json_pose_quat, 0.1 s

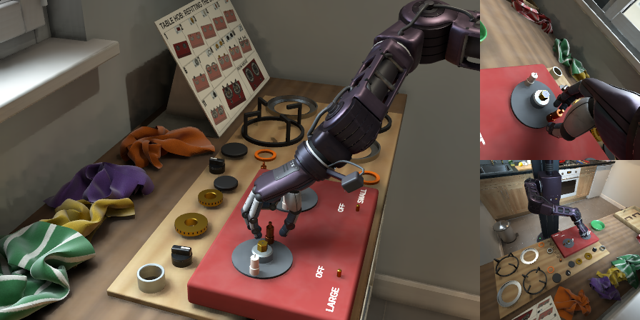R 497 147 85, 7 4 -100, 83 54 8, 27, tips 13 20 104, 20 59 106, 6 59 105, -8 33 56, -18 33 50. Base. Camera 201 756 586, 44 -76 -49, -87 -50 0
{"arm": {"position": [0.497, 0.147, 0.085], "rotation": [0.020, 0.476, 0.878, 0.036], "gripper": 0.027, "thumb": [0.013, 0.020, 0.104], "index": [0.020, 0.059, 0.106], "middle": [0.006, 0.059, 0.105], "ring": [-0.008, 0.033, 0.056], "little": [-0.018, 0.033, 0.050]}, "base": [0.000, 0.000, 0.000]}

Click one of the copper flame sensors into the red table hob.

{"arm": {"position": [0.499, 0.147, 0.090], "rotation": [0.020, 0.476, 0.879, 0.035], "gripper": 0.026, "thumb": [0.013, 0.019, 0.104], "little": [-0.018, 0.033, 0.049]}}
